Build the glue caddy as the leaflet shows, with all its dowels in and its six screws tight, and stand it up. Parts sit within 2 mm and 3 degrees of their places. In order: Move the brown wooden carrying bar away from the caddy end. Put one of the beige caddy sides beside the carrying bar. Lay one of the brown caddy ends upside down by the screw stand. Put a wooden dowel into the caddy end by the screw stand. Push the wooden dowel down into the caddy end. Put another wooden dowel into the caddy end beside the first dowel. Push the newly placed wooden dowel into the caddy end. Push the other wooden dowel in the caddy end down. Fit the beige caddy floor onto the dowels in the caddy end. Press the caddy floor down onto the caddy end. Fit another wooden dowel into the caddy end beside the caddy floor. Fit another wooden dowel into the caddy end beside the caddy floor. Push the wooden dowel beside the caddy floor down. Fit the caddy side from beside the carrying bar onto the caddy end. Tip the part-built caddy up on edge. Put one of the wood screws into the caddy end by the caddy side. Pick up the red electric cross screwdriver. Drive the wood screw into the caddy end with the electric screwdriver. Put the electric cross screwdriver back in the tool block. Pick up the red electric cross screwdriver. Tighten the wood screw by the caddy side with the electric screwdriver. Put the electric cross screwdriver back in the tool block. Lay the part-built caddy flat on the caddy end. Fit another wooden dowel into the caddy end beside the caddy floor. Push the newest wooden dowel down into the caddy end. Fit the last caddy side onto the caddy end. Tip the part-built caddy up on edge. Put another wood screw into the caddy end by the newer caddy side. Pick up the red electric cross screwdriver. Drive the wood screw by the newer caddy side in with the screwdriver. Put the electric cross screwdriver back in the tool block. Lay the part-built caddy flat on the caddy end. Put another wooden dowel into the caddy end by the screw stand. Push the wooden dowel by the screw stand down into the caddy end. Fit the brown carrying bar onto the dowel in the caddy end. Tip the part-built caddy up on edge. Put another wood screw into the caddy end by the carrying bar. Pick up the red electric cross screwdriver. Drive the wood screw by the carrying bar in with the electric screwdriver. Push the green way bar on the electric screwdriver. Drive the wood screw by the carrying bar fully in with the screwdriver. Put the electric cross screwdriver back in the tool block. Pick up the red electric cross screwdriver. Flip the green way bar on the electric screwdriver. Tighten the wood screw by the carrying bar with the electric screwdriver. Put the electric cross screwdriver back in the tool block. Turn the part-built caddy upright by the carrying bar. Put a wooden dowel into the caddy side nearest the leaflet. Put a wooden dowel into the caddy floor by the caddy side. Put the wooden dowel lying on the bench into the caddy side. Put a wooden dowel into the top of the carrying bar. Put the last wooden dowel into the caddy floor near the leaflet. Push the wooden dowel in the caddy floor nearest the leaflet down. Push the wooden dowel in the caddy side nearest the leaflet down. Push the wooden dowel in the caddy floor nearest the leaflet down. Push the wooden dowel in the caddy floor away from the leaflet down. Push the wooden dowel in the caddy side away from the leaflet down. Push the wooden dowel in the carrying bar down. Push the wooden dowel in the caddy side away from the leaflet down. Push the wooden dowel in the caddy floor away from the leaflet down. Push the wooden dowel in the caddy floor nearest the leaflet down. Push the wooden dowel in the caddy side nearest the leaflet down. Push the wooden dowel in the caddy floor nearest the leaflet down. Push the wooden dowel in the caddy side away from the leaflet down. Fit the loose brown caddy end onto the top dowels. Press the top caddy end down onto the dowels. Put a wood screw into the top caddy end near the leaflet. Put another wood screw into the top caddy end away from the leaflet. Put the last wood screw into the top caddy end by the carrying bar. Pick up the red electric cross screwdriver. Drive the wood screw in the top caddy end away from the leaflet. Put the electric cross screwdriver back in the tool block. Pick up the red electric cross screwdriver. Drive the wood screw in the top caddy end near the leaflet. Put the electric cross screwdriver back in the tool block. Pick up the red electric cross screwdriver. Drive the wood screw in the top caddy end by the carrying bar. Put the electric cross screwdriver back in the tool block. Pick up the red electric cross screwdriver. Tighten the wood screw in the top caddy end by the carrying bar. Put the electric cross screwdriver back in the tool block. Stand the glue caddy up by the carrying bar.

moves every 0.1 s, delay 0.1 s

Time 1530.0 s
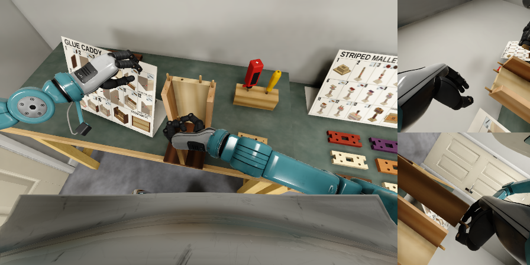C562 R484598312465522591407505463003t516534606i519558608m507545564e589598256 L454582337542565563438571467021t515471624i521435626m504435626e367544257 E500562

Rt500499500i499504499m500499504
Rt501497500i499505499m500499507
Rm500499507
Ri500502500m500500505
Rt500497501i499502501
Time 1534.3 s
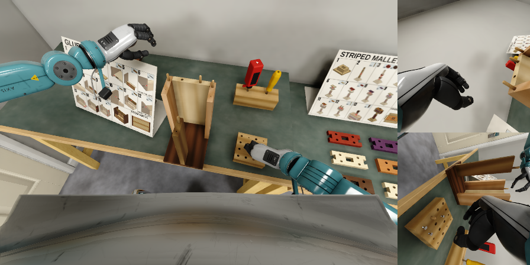C562 R552638305523576560407500536010t517529607i518565607m507544574e613583220 L461580361542565563438571467021t515471624i521435626m504435626e376549275 E500562

R499514499
R500509499
hold
hold
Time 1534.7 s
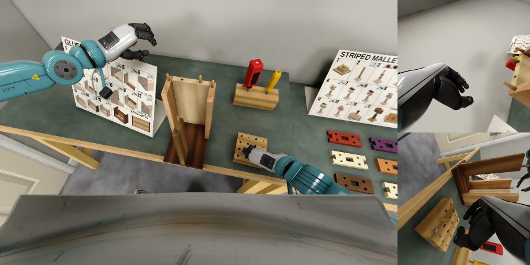C562 R552645305523577560407500536010t517529607i518565607m507544574e611585219 L461580361542565563438571467021t515471624i521435626m504435626e377549275 E500562

hold
Rt500499501i499501503
Rt501493508i498509511
Rt501479517i497524517
Rt501468515i498532513
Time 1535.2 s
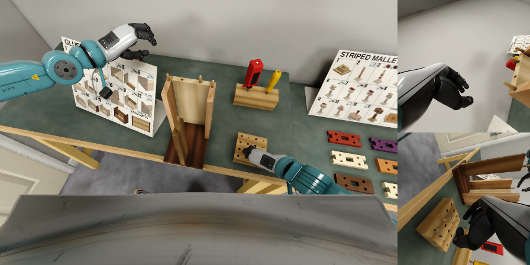C562 R552645305523577560407500536024t518520616i515577620m507544574e611585219 L461580361542565563438571467021t515471624i521435626m504435626e377549275 E500562

Rt498469507i500526505
Ri501516498
Rt497490498
hold
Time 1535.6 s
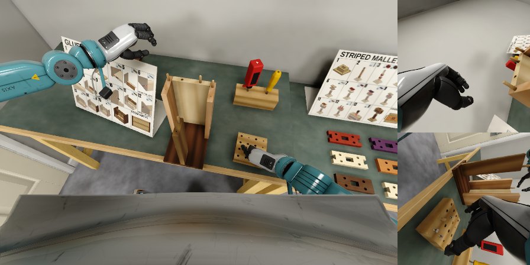C562 R552645305523577560407500536067t516491624i515603625m507544574e611585219 L461580361542565563438571467021t515471624i521435626m504435626e377549275 E500562

Rt499498500
Rt500499500i500504499
hold
hold
hold
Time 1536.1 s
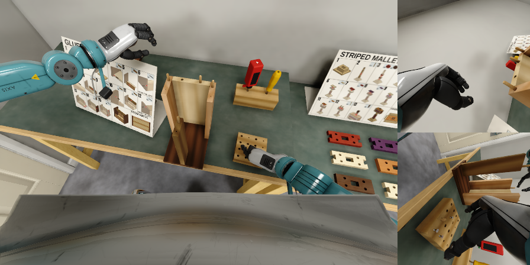C562 R552645305523577560407500536071t515488623i515605624m507544574e611585219 L461580361542565563438571467021t515471624i521435626m504435626e377549275 E500562

hold
R500502500t500510502i500495502
R500504500t500513502i500489502
R499504500t500515501i500489501
R499504499t500511500i500488500
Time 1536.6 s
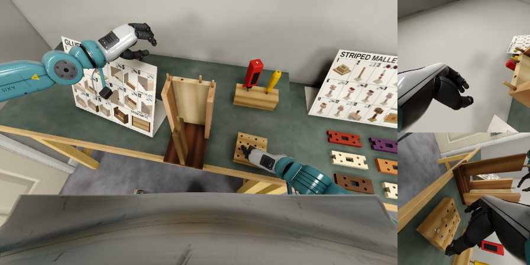C562 R552646305523577560407500536061t515496625i515600625m507544574e610586219 L461580361542565563438571467021t515471624i521435626m504435626e377549275 E500562

R499505497t500510500i500490500
R500505495t500511500i500488500
R500504495t500512500i500488500
R500504496t500510500i500489500
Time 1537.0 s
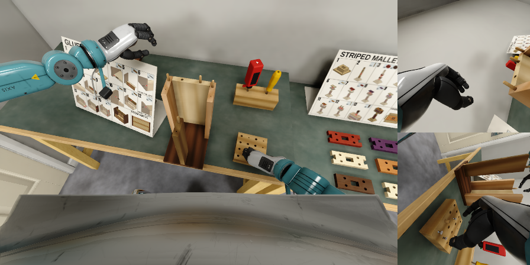C562 R552648303523577560407500536036t515512625i515583626m507544574e609586217 L461580361542565563438571467021t515471624i521435626m504435626e377549275 E500562

R500505497t500509500i500488500
R500505497t500509500i500488500
R500505498t500509500i500489500
R500505499t500509500i500494500
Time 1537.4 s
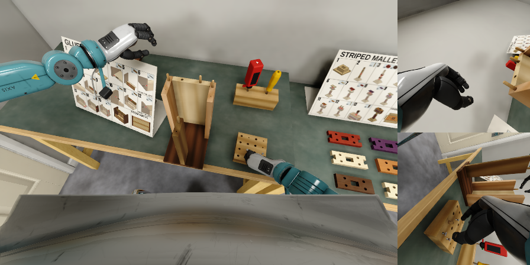C562 R552650302523577560407500536017t515523625i515568626m507544574e608587216 L461580361542565563438571467021t515471624i521435626m504435626e377549275 E500562

R500505500t500505500i500496500
R499504500t500501499i500497499
R499503500t500507498i501491498m500500499
Rt500502500i500499500m499500500
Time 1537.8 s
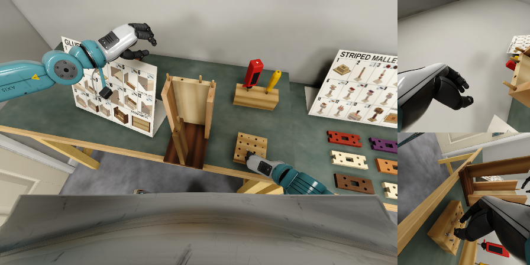C562 R551652302523577560407500536008t515529624i515562625m507544574e607588216 L461580361542565563438571467021t515471624i521435626m504435626e377549275 E500562

R500501499
Ri499504501m500500501
hold
hold
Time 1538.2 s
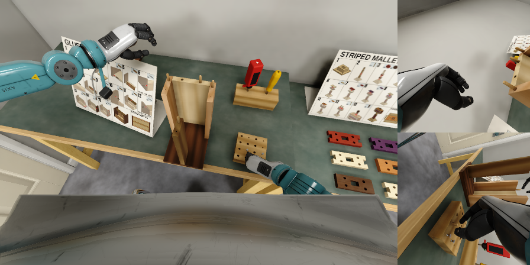C562 R551652302523577560407500536006t515531625i515562626m506544574e607588216 L461580361542565563438571467021t515471624i521435626m504435626e377549275 E500562

R500501501
R500502501
R500503499
R500504498
R500505499
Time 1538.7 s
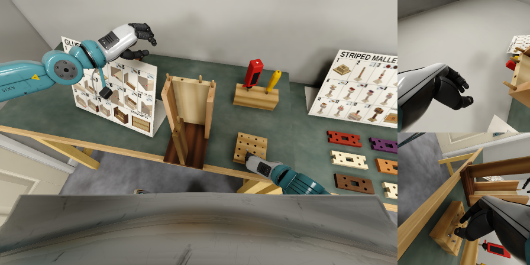C562 R551653301523577560407500536006t515531625i515562626m506544574e607588215 L461580361542565563438571467021t515471624i521435626m504435626e377549275 E500562

R500505500
R499504500
R499504499
R499503500
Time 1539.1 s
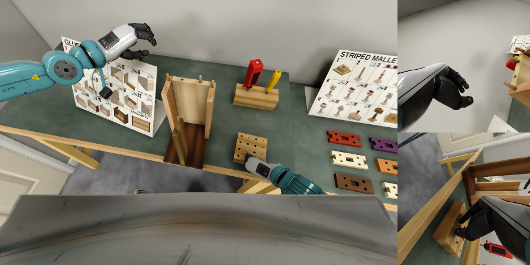C562 R551655301523577560407500536006t515531625i515562626m506544574e606589215 L461580361542565563438571467021t515471624i521435626m504435626e377549275 E500562

hold
R500502500
Ri500501500
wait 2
Rt501506499i501496500
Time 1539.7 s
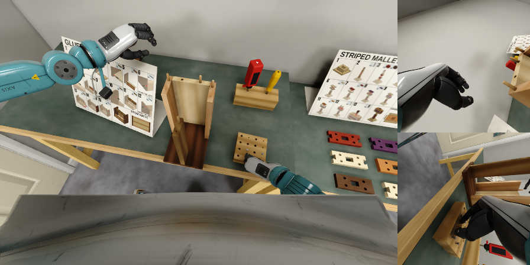C562 R551656302523576560407500536006t515531625i515561625m506544574e605589215 L461580361542565563438571467021t515471624i521435626m504435626e377549275 E500562

Rt501506500
Ri501495500
Rt500504500i501494500
Rt500505500i501494500
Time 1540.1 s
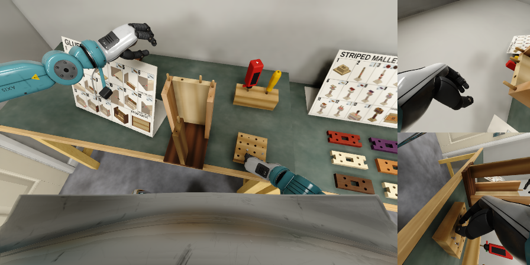C562 R551655302523576560407499536000t515536625i516559626m506544574e605589215 L461580361542565563438572467021t515471624i521435626m504435626e377549275 E500562

Rt500503500i501492500
R502503500t500503499i501495498
Rt501506497i502491496m500500497
Rt501507497
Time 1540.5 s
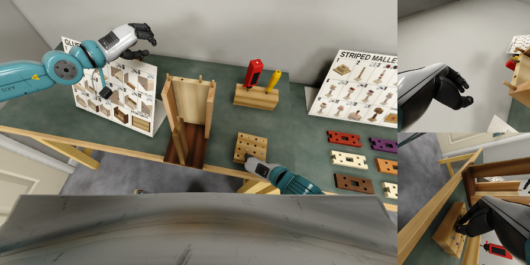C562 R551655302523576560407499536000t515537625i516556627m506544574e605589215 L461580361542565563438572467021t515471624i521435626m504435626e377549275 E500562

Rt501511497i502490496m500500497
Rt501510498m500500497 L500500501
R502502499t501509498m500500497
R502500500
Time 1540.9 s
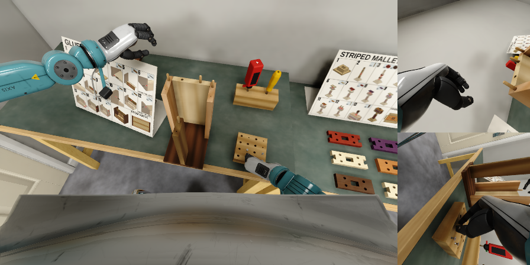C562 R551655302523576560407499536000t515539625i516557626m507544570e606589215 L461580361542565563438572467021t515471624i521435626m504435626e377549275 E500562

R501497500m500500497
R501494500
R500492499t501506498i501491498m500500497
R500492499i501492498m500500499
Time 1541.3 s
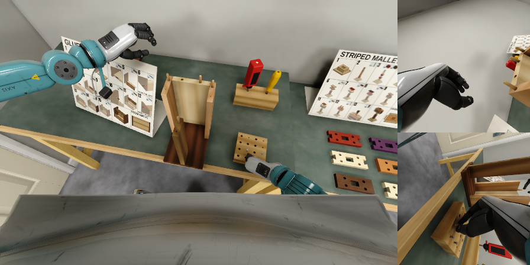C562 R551654302523577560407500536000t515539625i516556626m507544567e606588215 L461580361542565563438571467021t515471624i521435626m504435626e377549275 E500562

R500492500m500500501
R500492500
R500494500i501493498
R500497500
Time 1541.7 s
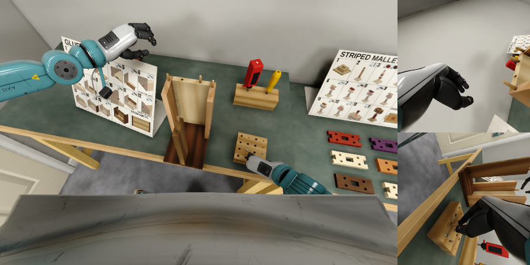C562 R551651301523577560407500536000t515538625i516555626m507544567e608587215 L461580361542565563438571467021t515471624i521435626m504435626e377549275 E500562

hold
hold
hold
R500493502
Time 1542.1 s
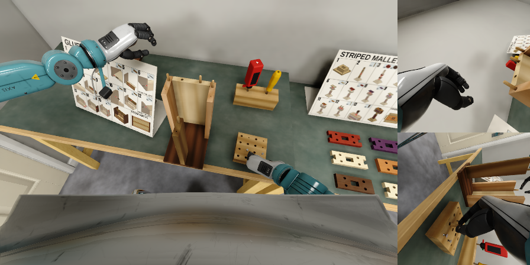C562 R551650301523577560407500536000t515538625i516556627m507544567e608587215 L461580361542565563438571467021t515471624i521435626m504435626e377549275 E500562

R500486504
R500478507
R499474509
R497473513500498500500
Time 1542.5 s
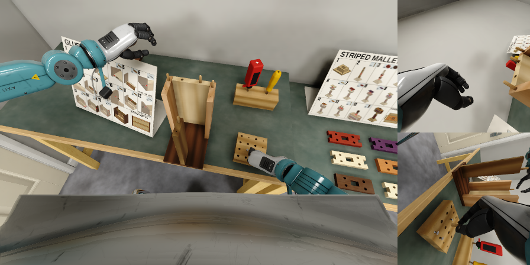C562 R551641304523577560407500536000t515538625i516556627m507544567e611585219 L461580362542565563438571467021t515471624i521435626m504435626e377549275 E500562

R495474516500496500500
R493475518500496500500
R491475519500496501500
R491476519500495500500
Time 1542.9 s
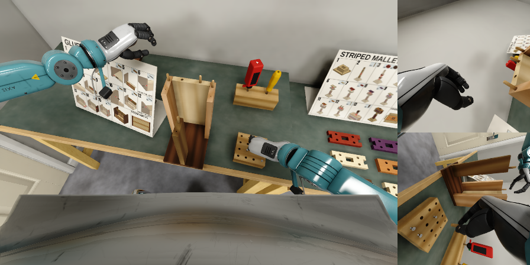C562 R548632310520577561405500532000t515538625i516556627m507544567e614583226 L461580361542565563438571467021t515471624i521435626m504435626e377549275 E500562

R491477519500495500500
R491477520500495500500
R491476520500496500500
R490476519500496500500
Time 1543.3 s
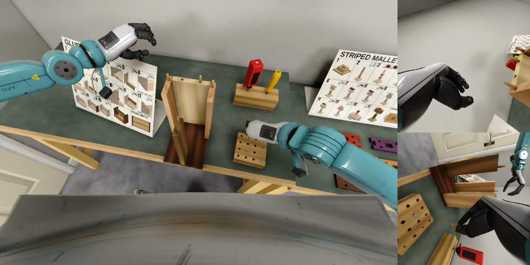C562 R544621319516577562403500525000t515538625i516556627m507544567e616581238 L461580362542565563438571467021t515471624i521435626m504435626e377549275 E500562

R489475517500495501500
R487475513500494501500
R486475509500494500500
R485474506500493500500
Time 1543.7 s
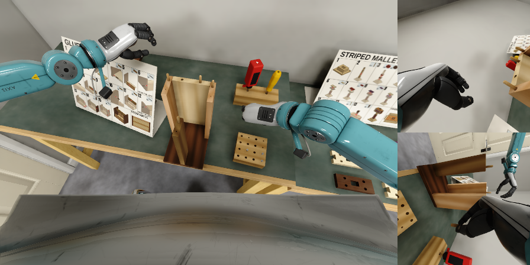C562 R539611325511577563402500517000t515538625i516556627m507544567e615580249 L461580362542565563438571467021t515471624i521435626m504435626e377549275 E500562

R484473505500493500500
R483473505500493500500
R483473504500493500500
R484473504500493500500
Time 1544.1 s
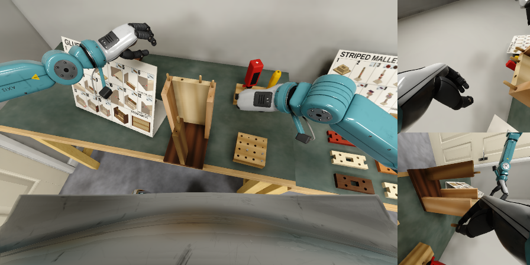C562 R532599328504577564400500507000t515538625i516556627m507544567e612578259 L461580362542565563438571467021t515471624i521435626m504435626e377549275 E500562

R484473504500493500500
R483473505500493500500
R483473506500493501500
R481479507500493501500
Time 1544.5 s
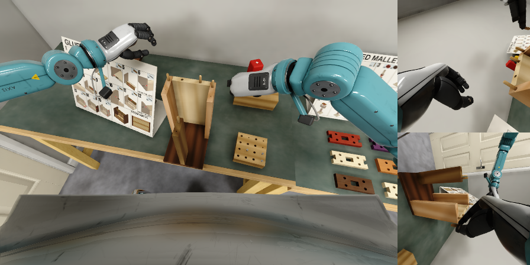C562 R523586330497576564400500495000t515538625i516556627m507544567e607575272 L461580362542565563438571467021t515471624i521435626m504435626e377549275 E500562

R479486509500494500500
R475492510500496500500
R473497511500497500500
R471500512500497500500
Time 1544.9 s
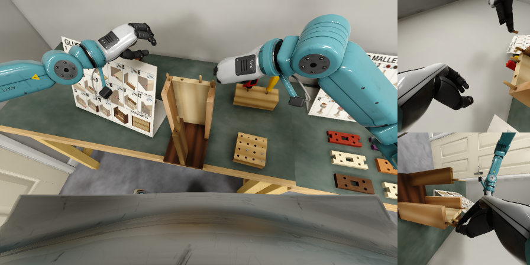C562 R514582334492577564401500489000t515538625i516556627m507544567e600574279 L461580362542565563438571467021t515471624i521435626m504435626e377549275 E500562

R470502511500496500500
R469502510500497500500t502507498m500500501
R469501510500497501500
R470502510500497501500
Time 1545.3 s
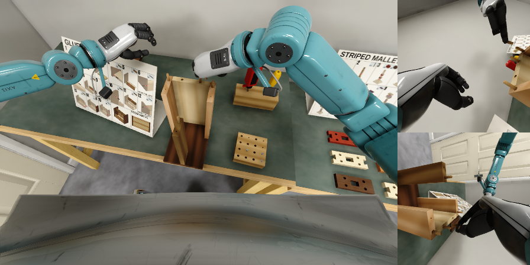C562 R499583339489577563401500483000t516538625i516556627m507544568e586575289 L461580362542565563438571467021t515471624i521435626m504435626e377549275 E500562

R472503511501497500500
R475506513501498500500
R479509515500498500500
R485511515
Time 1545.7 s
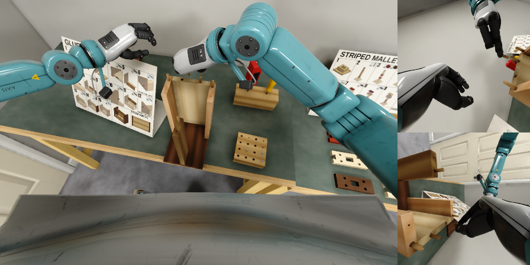C562 R488585345487577563402500480000t516538625i516556627m507544568e576574293 L461580362542565563438571467021t515471624i521435626m504435626e377549275 E500562

R490511513
R494509509
R496507505
R498504502
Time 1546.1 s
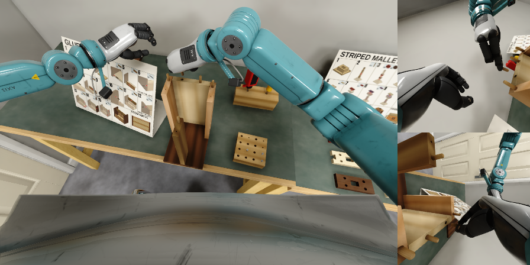C562 R485589349487577563402500479000t516538625i516556626m507544568e573574293 L461580361542565563438571467021t515471624i521435626m504435626e377549275 E500562

hold
hold
R500503500503500503500
R500505499505500505500
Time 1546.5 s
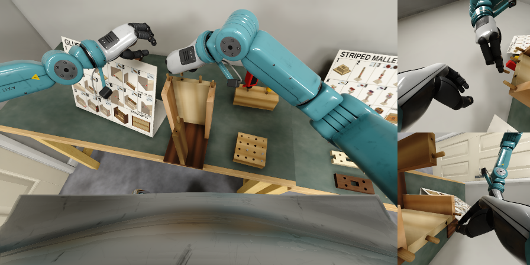C562 R485590349486576563402499479000t516538625i516556626m507544568e573575293 L461580361542565563438571467021t515471624i521435626m504435626e377549275 E500562

R501506498505500506500
R502506498505500506500
R502506499505500505500
R501505499504500504500
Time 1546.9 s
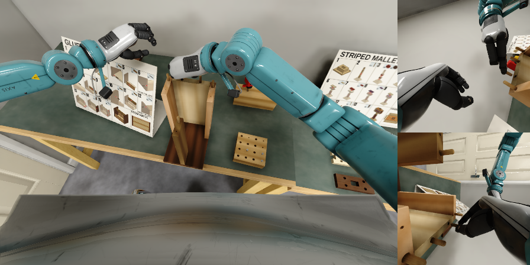C562 R485592349479569569403492479000t516538625i516555626m507544568e576580288 L461580361542565563438571467021t515471624i521435626m504435626e377549275 E500562

R500504500503500502500
R500503500
R500502499
R500502499
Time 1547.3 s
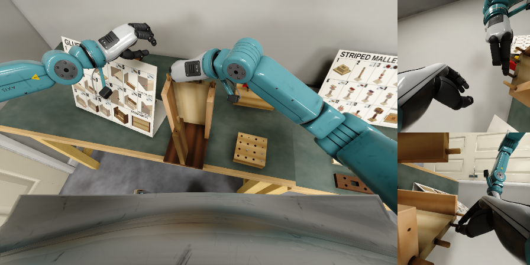C562 R485593349478567571403491479000t516538625i516555626m507544568e577582286 L461580362542565563438571467021t515471624i521435626m504435626e377549275 E500562

hold
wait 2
R500500499
hold
R500500499
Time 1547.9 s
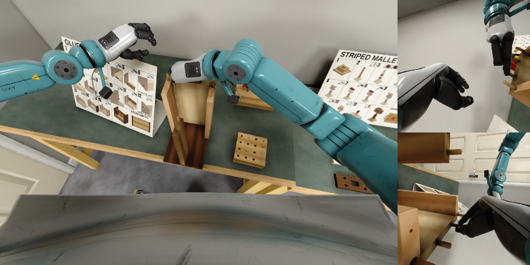C562 R485594348478567571403491479000t516538625i516555626m507544568e577582286 L461580361542565563438571467021t515471624i521435626m504435626e377549275 E500562

R499501499
hold
R500500500
hold
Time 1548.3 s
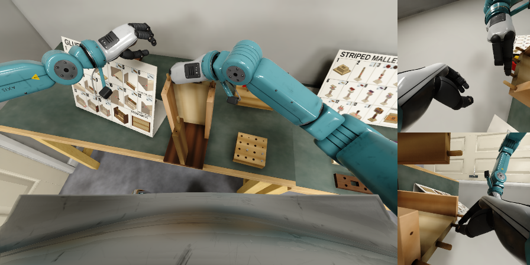C562 R485594348478567571403491479000t516538625i516555626m507544568e577582286 L461580361542565563438571467021t515471624i521435626m504435626e377549275 E500562

hold
hold
hold
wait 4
R500501500
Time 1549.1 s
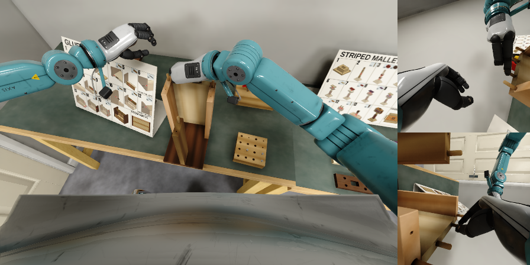C562 R485594348478567571403491479000t516538625i516555626m507544568e577582286 L461580361542565563438571467021t515471624i521435626m504435626e377549275 E500562

Rt499505499
R500502500
Ri500495498
Rt500505498m500500499
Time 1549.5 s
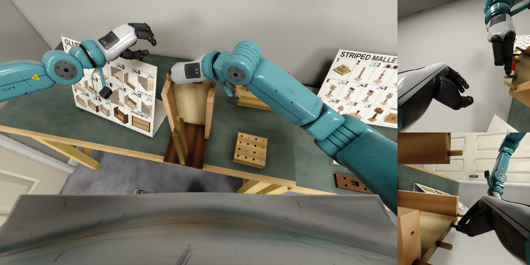C562 R485594348478567571403491479000t516541624i517553626m507544568e577582286 L461580361542565563438571467021t515471624i521435626m504435626e377549275 E500562

R501501501i501494498
Rt500506498i501493498m500500498
Rt500506498m500500498
hold
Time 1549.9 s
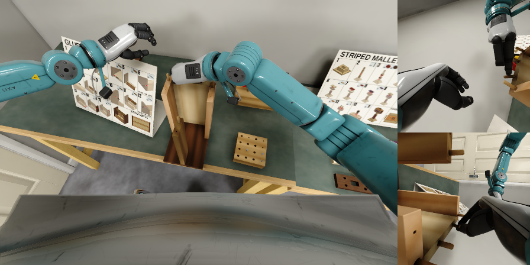C562 R485595348478567571403491479000t516541624i516552626m507544567e577582286 L461580361542565563438571467021t515471624i521435626m504435626e377549275 E500562

Rm500501498
hold
R500500499t500503499i501496498m500500501
Rt499500500i500500499m500499506
